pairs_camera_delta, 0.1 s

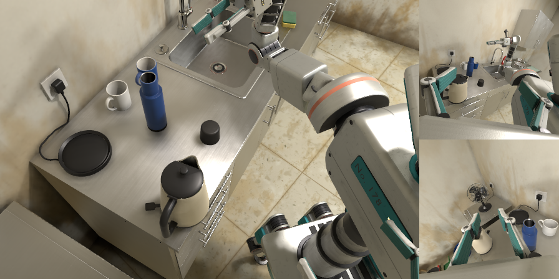R -11 -273 794, -76 64 -7, -57 -62 54, 46. L 212 161 500, -36 -70 61, 93 -33 18, 144. Camera 990, 2 -55 -84

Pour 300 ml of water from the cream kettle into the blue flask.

R: position x=-34 y=+51 z=-5 rotation rx=+1.2 ry=+7.8 rz=+2.1 | L: position x=+0 y=+0 z=+0
